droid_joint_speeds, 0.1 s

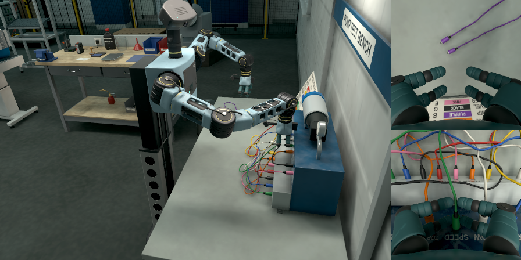R joints 69 20 -71 70 67 -94 -45, 558 -104 151, 0 0 -100, -1 100 0, 5, tips 19 -11 107, 19 10 107, -19 14 108, -19 -14 107. L joints 40 101 -57 128 87 -72 -66, 331 391 164, 0 0 -100, 11 99 0, 29, tips 19 22 109, 19 -23 109, -19 -23 109, -19 23 109. Torso joints 810. Base. Camera 524 -1291 917, -26 83 -50, 96 26 -6

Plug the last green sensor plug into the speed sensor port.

[-0.18, 0.50, 0.10, 1.24, 0.11, -0.28, 0.67, 0.71, 0.000, -0.024, -0.002, 0.000, 0.000, 0.000, 0.000, 0.000, 0.000, 0.000, 0.000, 0.000, -0.18, 0.14, -0.21, 0.15, -0.22, 0.34, -1.07, 0.73, 0.000, 0.000, 0.000, 0.000, 0.000, 0.000, 0.000, 0.000, 0.000, 0.000, 0.000, 0.000, 0.000, 0.000, 0.000, 0.00]
